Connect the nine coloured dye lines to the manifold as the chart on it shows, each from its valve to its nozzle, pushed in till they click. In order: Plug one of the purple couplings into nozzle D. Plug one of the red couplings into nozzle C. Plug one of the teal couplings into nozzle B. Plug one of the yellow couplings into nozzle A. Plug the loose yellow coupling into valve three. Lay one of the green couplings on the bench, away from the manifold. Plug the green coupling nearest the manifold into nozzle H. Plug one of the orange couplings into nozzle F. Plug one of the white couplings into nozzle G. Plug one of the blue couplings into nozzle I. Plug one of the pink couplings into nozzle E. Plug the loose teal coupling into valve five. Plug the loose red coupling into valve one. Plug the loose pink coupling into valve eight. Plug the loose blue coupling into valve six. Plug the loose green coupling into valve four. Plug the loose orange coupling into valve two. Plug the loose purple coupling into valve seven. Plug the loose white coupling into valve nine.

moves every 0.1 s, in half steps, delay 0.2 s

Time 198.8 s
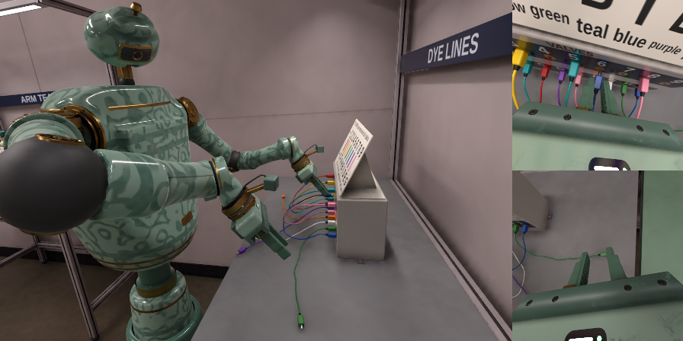C516 R511582375562579501502500400030e450517311 L558594480560579486477500403013e471570531

L511498496
L514498495
L514500495
L516500495
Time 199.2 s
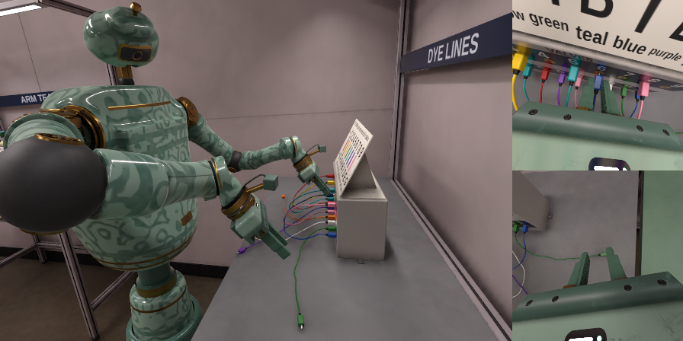C516 R511582375562579501502500400030e450517311 L560593480559580487477500403013e473570530

L519500494
L519500494
L501500498498500499500
L501500498500500497500
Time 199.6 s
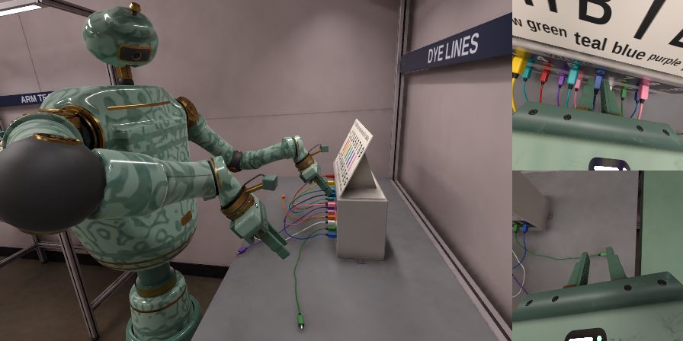C516 R510581375562579501502500400030e450517311 L561593480558580487477500403013e474569529

hold
hold
hold
hold
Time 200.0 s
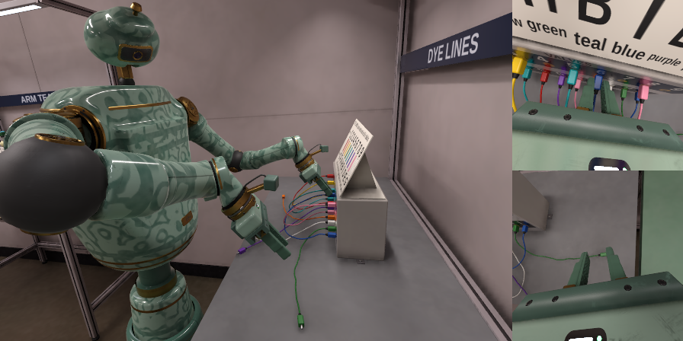C516 R511582375562579501502500400030e450517311 L561593479559580487477501403013e474569529

L501500498500500500500
hold
hold
hold
L500500500
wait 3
L500500500500500500517
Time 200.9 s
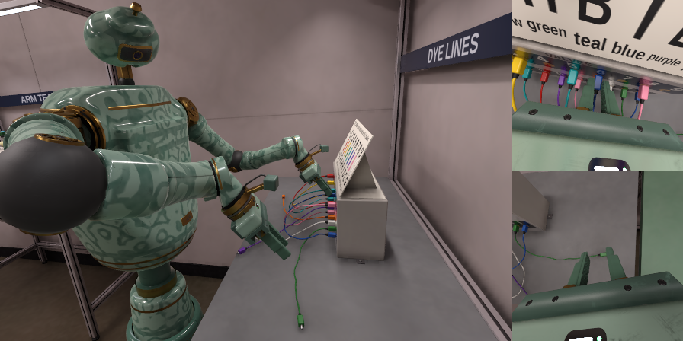C516 R511582375562579501502500400030e450517311 L561593479559580487477501403013e473569530

hold
hold
hold
R498498499 L497496500
R495484486 L488480499498500499500
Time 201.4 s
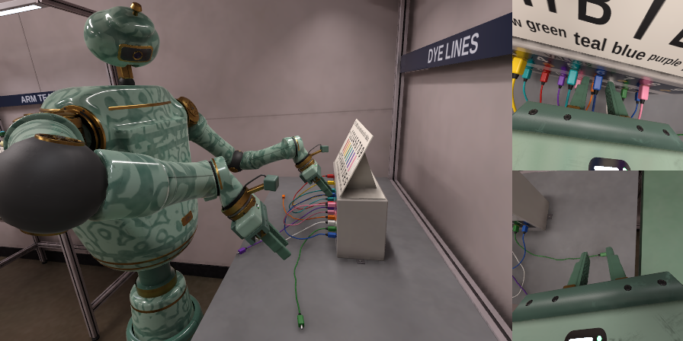C516 R511582375562579501502500400030e450517311 L561593479559580487477501403030e473569530

R493466470 L477460498
R487446450 L463456472500502500500
R485430436 L454464438501504506500
R485424429 L453478412501506508500
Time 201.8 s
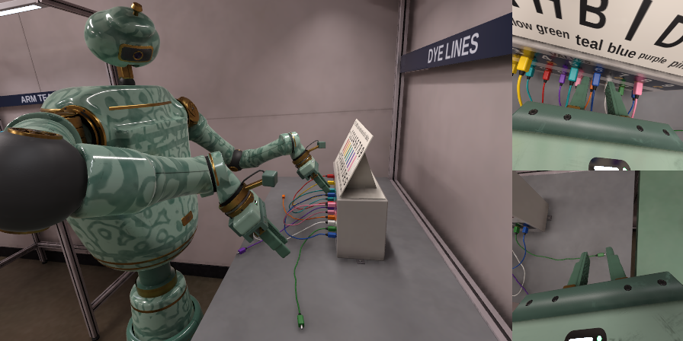C516 R510575369562579501502500400030e443513306 L557587478559579486477500403030e473569531

R485424429 L456488402503506510500
R487436440 L458494399503506510500
R490452457 L458496399504506508500
R495472474 L458506399503506510500
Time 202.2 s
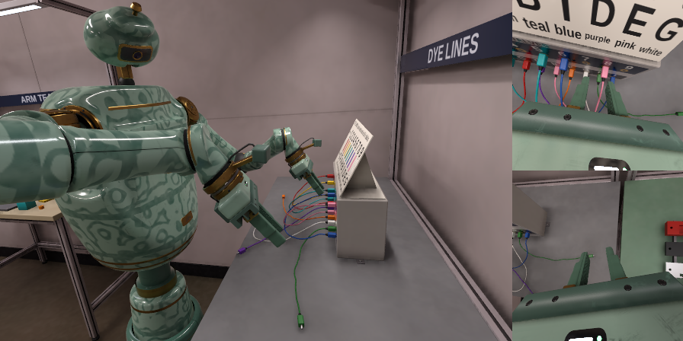C516 R506559354562579502502501400030e426507299 L546584456553584485472500404030e479571519

R498488489 L460516400503506510500
L460522403503506510500
L460524403503506510500
L459526402503506510500
